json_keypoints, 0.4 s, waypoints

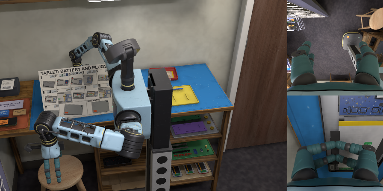R 310 -678 857, 0 0 -100, -1 100 0, 0, tips 19 -5 109, 19 7 109, -19 6 109, -19 -6 109. L 387 408 1190, 0 0 -100, 0 -100 0, 112, tips 19 66 131, 19 -66 131, -19 -66 131, -19 66 131. Base. Camera 207 1409 2227, -13 -80 -59, -99 16 1
{"right": {"points": [309.6, -678.0, 976.8, 310.3, -688.5, 856.8, 310.1, -668.5, 856.7], "thumb": [18.6, -5.3, 108.8], "index": [18.6, 6.7, 108.7], "middle": [-18.6, 6.0, 108.9], "ring": [-18.6, -6.2, 108.8]}, "left": {"points": [387.1, 408.6, 1309.7, 386.9, 342.6, 1189.7, 386.9, 474.3, 1189.7], "thumb": [18.6, 66.1, 131.1], "index": [18.6, -66.1, 131.0], "middle": [-18.6, -66.1, 131.0], "ring": [-18.6, 66.1, 131.0]}, "base": [0.0, 0.0, 0.000]}

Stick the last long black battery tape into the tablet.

{"right": {"points": [306.8, -678.5, 975.2, 307.7, -688.5, 855.2, 307.3, -668.5, 855.2], "thumb": [18.6, -3.1, 107.4], "index": [18.6, 3.2, 106.5], "middle": [-18.6, 2.5, 106.6], "ring": [-18.6, -3.0, 106.2]}, "left": {"points": [387.4, 408.7, 1309.6, 387.3, 342.7, 1189.6, 387.3, 474.4, 1189.5]}}
